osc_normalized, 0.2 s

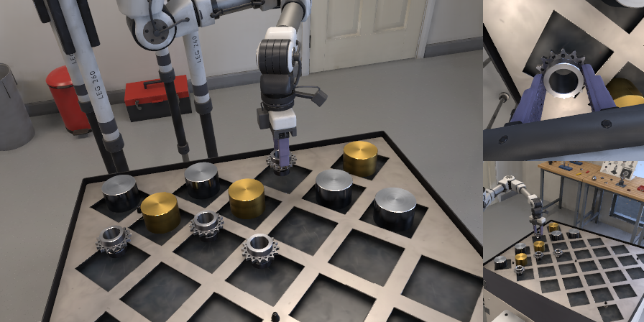R 639 90 60, 11 -5 -99, 90 -41 12, 45. Base. Camera 1230 -342 676, -66 37 -65, 55 83 -8

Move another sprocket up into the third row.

[0.013, -0.005, 0.138, 0.000, 0.000, 0.000, 0.36, 0.000, 0.000, 0.000]
